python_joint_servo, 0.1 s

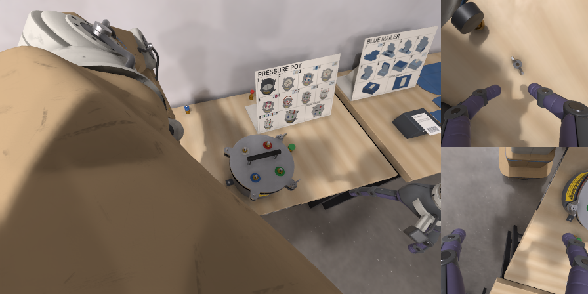R joints 92 5 -97 80 -84 3 75, 398 -93 348, 0 0 -100, 0 100 0, 126, tips 0 -74 146, 0 74 147. L joints 39 59 -120 122 -21 -55 68, 71 325 114, -1 1 -100, -58 81 2, 36, tips 0 27 146, 0 -26 146. Torso joints 732. Base. Head 55 60. Camera 52 58 804, 29 41 -87, 82 -57 0
right.servo_j([1.611, 0.085, -1.688, 1.398, -1.465, 0.059, 1.313])
right.gripper.move(0.126)
right.move_thumb(0.000, -0.074, 0.146)
right.move_index(0.000, 0.074, 0.147)
left.servo_j([0.672, 1.033, -2.098, 2.126, -0.373, -0.956, 1.192])
left.gripper.move(0.036)
left.move_thumb(0.000, 0.027, 0.146)
left.move_index(0.000, -0.026, 0.146)
torso.move(0.732)
base.move(0.000, 0.000, 0.000)
head.move(0.959, 1.046)

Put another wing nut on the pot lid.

right.servo_j([1.609, 0.084, -1.690, 1.394, -1.463, 0.057, 1.310])
left.servo_j([0.581, 0.981, -2.121, 1.974, -0.160, -0.889, 1.179])
torso.move(0.733)
